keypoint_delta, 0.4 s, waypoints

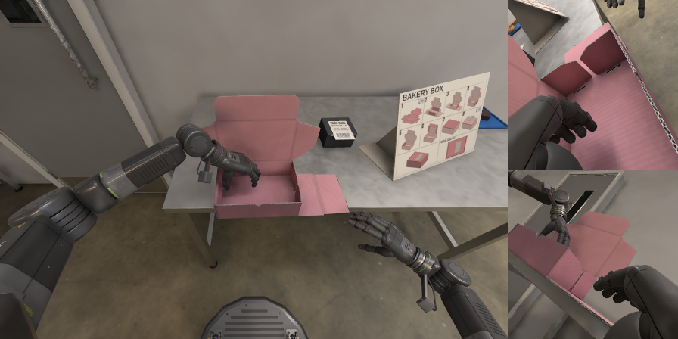R 317 608 254, -65 55 52, -44 -84 33, 96, tips 16 -12 123, 21 106 124, 4 106 125, -13 107 122, -28 103 103. L -45 532 387, -1 100 1, -98 -1 -20, 70, tips 15 -6 125, 21 -90 126, 4 -92 125, -13 -91 122, -27 -93 108. Base. Head 0 48. Camera 1397, 0 76 65, 100 0 0

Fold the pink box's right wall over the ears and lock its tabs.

R498550492482479523508464513t500500500i500499500m500501500r500499500l500501500 L500536494501501498509497502t500503499i500500499m500501500r500500500l500501501 B500500500 E499499
